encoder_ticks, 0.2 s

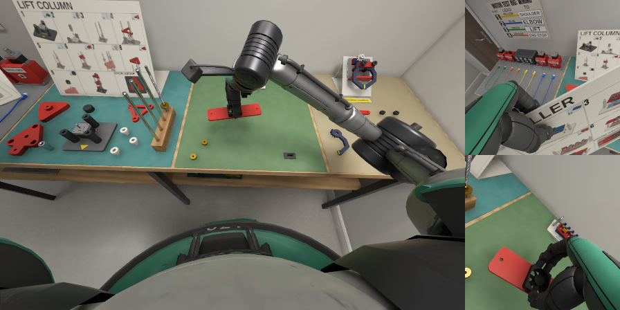R joints 56 31 -54 125 31 -103 61, 442 -49 993, 0 0 -100, 100 6 0, 35, tips 15 20 124, 23 70 125, 6 70 125, -10 42 56, -22 42 51. L joints 124 80 -54 65 66 -115 18, 343 625 1323, 7 -27 -96, -79 -60 11, 0, tips 15 -35 124, 20 -48 125, 4 -48 124, -13 -48 123, -28 -49 109. Torso joints 278. Base. Head -6 56. Camera 107 -7 1315, 49 -6 -87, -10 -99 1
2680,2402,1435,3472,2400,871,2741,35,15,20,124,23,70,125,6,70,125,-10,42,56,-22,42,51,3455,2961,1431,2791,2802,738,2248,0,15,-35,124,20,-48,125,4,-48,124,-13,-48,123,-28,-49,109,278,0,0,2048,1982,2681

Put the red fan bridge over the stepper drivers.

2681,2400,1435,3473,2400,869,2742,20,16,39,120,23,61,124,5,61,122,-11,42,56,-22,42,51,3458,2960,1432,2789,2800,737,2245,0,16,-56,116,19,-31,117,4,-45,122,-12,-45,122,-27,-50,109,278,31,-17,2113,1982,2680
